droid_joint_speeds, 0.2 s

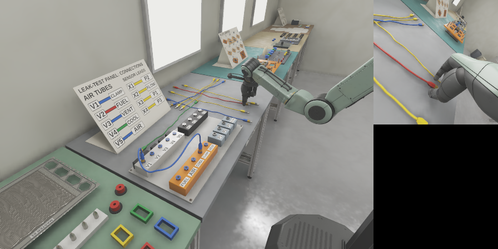R joints 16 23 88 -33 -94 59, 621 -260 875, -1 2 -100, 13 -99 -2, 16, tips 19 31 148, 20 81 150, 8 52 90, -14 49 79. Torso joints 664. Base. Camera 330 808 1410, 45 -70 -55, -85 -53 -2

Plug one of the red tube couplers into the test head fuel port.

[-0.01, 0.00, -0.07, 0.00, 0.05, 0.04, 0.86, 0.000, 0.000, 0.000, 0.000, 0.000, 0.000, 0.000, 0.000, 0.000, 0.000, 0.000, 0.000, 0.000, 0.000, 0.000, 0.00]
